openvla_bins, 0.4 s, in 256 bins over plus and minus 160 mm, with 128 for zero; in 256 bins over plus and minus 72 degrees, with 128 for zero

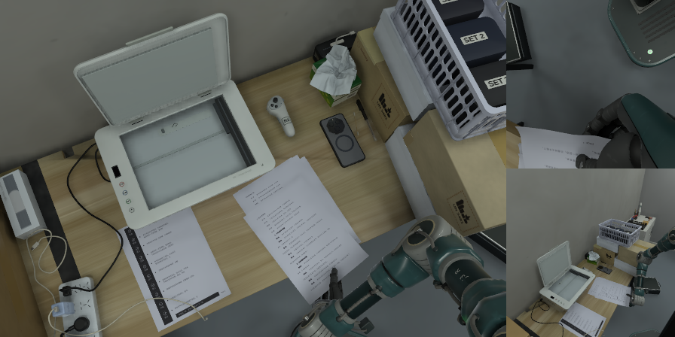R 221 289 1119, 16 -74 66, 28 67 69, 13, tips 15 32 124, 21 61 125, 4 60 125, -13 61 122, -28 63 110. Camera 1913, 2 -33 -94

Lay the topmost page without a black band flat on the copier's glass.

128 128 128 128 128 128 14 128 131 128 128 125 128 128 125 128 128 122 128 128 120 127
